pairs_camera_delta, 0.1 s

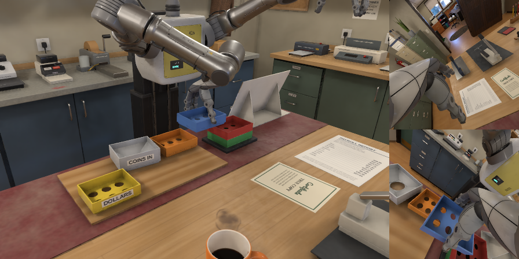R 16 -47 1010, -1 91 41, -64 -32 70, 96, tips 9 -9 133, 25 103 136, 7 104 135, -11 104 132. L 413 -348 889, -1 91 42, -67 -32 68, 104, tips 9 10 133, 25 -112 135, 6 -113 135, -11 -113 131. Camera 505, 1 -91 -42

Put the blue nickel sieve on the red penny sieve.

R: position x=+59 y=-11 z=+32 rotation rx=+0.2 ry=+0.4 rz=-0.9 grip=-15 thumb thumb_x=+1 thumb_y=+40 thumb_z=+3 index index_x=-1 index_y=-23 index_z=+0 middle middle_x=-1 middle_y=-14 middle_z=-1 ring ring_x=+0 ring_y=-5 ring_z=+0 | L: position x=+0 y=-1 z=+1 rotation rx=-0.1 ry=+0.0 rz=+0.0
